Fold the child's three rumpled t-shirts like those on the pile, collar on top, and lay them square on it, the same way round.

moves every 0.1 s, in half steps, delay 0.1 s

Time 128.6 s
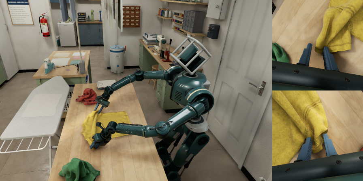C527 R422725583450584478417461540030e512658631 L435723478441581506567545558029e543676467

R502498502 L504508499
R501492506 L507502497501498496500
R502482514500502500500 L509492491
R503472523500502498500 L514478488501496496500
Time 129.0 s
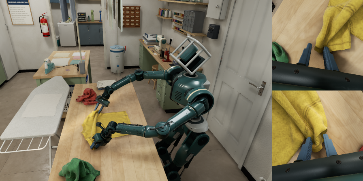C527 R422724584450584478417461540030e512657632 L436723478442581505568544559030e543676466

R507456531498504498500 L523462483503496496500
R515448537499504496500 L531454484503494492500
R527448538499508492500 L542452490504490486500
R538454532500510486500 L548454501505486482500
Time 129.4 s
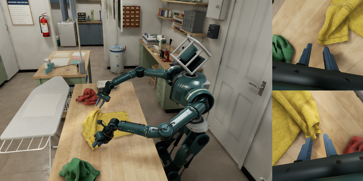C527 R425715591452585479417464543030e513652639 L442715474446584504567540562030e546674460

R546460529503512482500e514460530 L554458504505482479500
R552466528503514480500 L558462507506482477500e507480479
R557472527503514478500 L561468511505484479500
R559474525501512480500 L564470516505484479500
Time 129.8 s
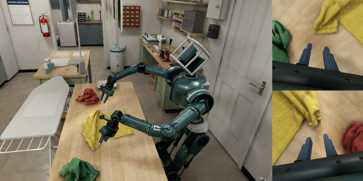C527 R435706597461591485418473550030e517644646 L453707476458591502564528572030e548671455

R562478519501512482500 L566476516505484479500
R558480515502512484500 L562478515505486481500
R551486512502508486500 L554484514504488484500
R541494510502506488500 L545488511504490488500
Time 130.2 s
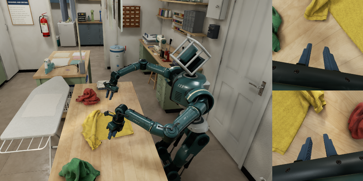C527 R448702602471595489420482557030e521640653 L467701479471596502559517579030e551669451

R529498506501504492500 L531494509503494492500
R520500503501502494500 L517498507501498494500
R510500501501502496500 L508500503
L502500502500500498500
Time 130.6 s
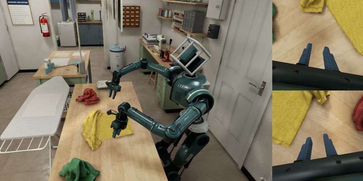C527 R453701603476597490420486559030e523639656 L473700481475597502556513582030e552669450

hold
hold
R503500496 L503500505
R507500493500500498500 L508500513500500498500
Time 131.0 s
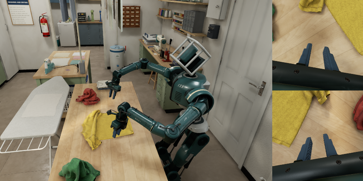C527 R453701603477597491421487559030e523639656 L473700481476597502556512582030e552669450

R516500486503500496500e497490495 L514504526501500496500
R523502479503500494500 L520510541499500494500
R532510476503500492500 L526512558499500492500
R538518475504500488500 L532516570500500490500
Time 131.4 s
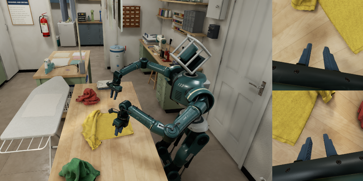C527 R457701599479598492420488559030e522637655 L476701488479598502556511582030e551668451

R541518472504500488500 L533516574498500488500
R543520470506500489500 L534520570498500488500
R541528468506498487500 L532526570500500488500
R538534465506498487500e484504471 L530532567500500486500
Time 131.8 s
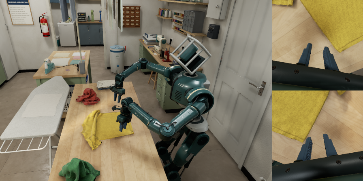C527 R466705594488599496419492559030e520638653 L483705503487599501557507582030e547671457

R536540463504500486500 L526538567498500486500
R534542465504500486500 L523542564498500486500
R530550464504500488500 L519548560500500490500
R524554463503500492500 L515554551499500492500
